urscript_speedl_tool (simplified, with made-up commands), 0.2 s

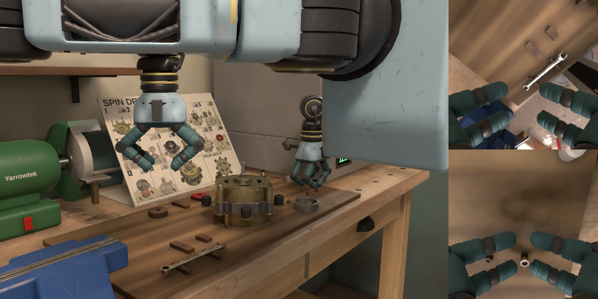R 232 301 1046, 1 100 0, 68 0 73, 12, tips 19 -14 109, 19 14 109, -19 14 109, -19 -14 109. L -102 156 643, 0 100 0, 100 0 4, 29, tips 18 23 109, 19 -23 109, -19 -23 109, -19 23 109. Base. Camera 318, 0 18 98, 100 0 0

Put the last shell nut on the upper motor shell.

right: speedl(in_tool([0.000, 0.005, 0.003, 0.00, 0.00, 0.00]), a=5)
right: rq_move(247)
right: set_thumb([0.000, 0.015, 0.000])
right: set_index([0.000, -0.013, 0.000])
right: set_middle([0.000, -0.013, 0.000])
right: set_ring([0.000, 0.013, 0.000])
left: speedl(in_tool([0.000, 0.000, 0.000, 0.00, 0.00, 0.00]), a=5)
left: rq_move(188)
left: set_thumb([0.000, 0.000, 0.000])
left: set_index([0.000, 0.000, 0.000])
left: set_middle([0.000, 0.000, 0.000])
left: set_ring([0.000, 0.000, 0.000])
set_base([0.000, 0.000, 0.00])
